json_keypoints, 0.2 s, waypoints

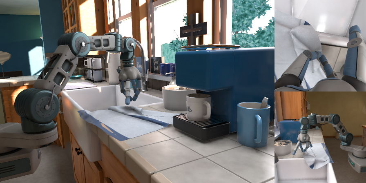R 626 82 60, 7 1 -100, 82 -57 5, 0, tips 0 -7 158, 114 0 146, 0 8 158, -115 0 146. Camera 174 -940 285, 42 89 -17, 90 -43 -5
{"arm": {"points": [617.3, 80.8, 179.6, 617.7, 87.4, 59.3, 634.0, 75.9, 60.4], "thumb": [0.0, -7.1, 157.7], "index": [114.1, 0.0, 146.1], "middle": [0.0, 8.1, 158.3], "ring": [-114.9, 0.0, 145.7]}}

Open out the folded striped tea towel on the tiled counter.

{"arm": {"points": [618.5, 79.4, 179.7, 617.2, 86.9, 59.6, 633.6, 75.5, 60.3], "thumb": [0.0, -5.1, 156.2], "index": [113.2, 0.0, 146.7], "middle": [0.0, 3.5, 155.3], "ring": [-112.9, 0.0, 146.7]}}
